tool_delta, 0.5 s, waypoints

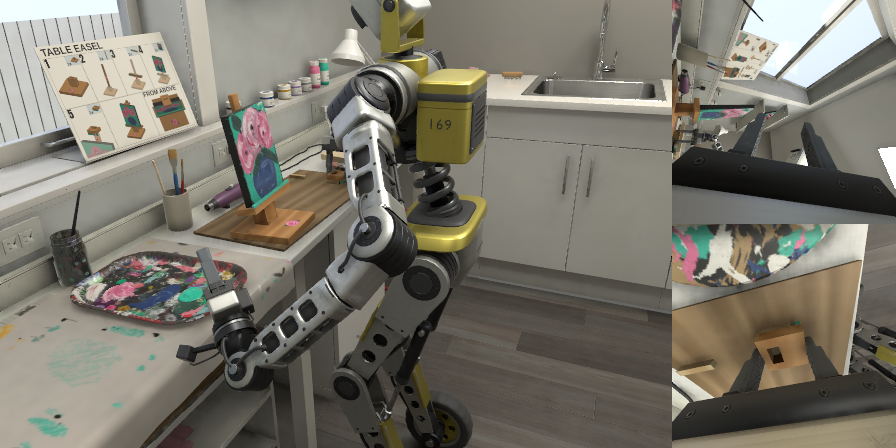R -17 579 1741, -11 97 -23, 89 0 -45, 54. L -242 441 856, -41 -52 75, 6 -83 -55, 50. Base. Camera 617, -2 40 92, 100 4 0

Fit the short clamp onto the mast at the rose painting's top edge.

R467487447500500500490 L500501501499500501500 B500500500
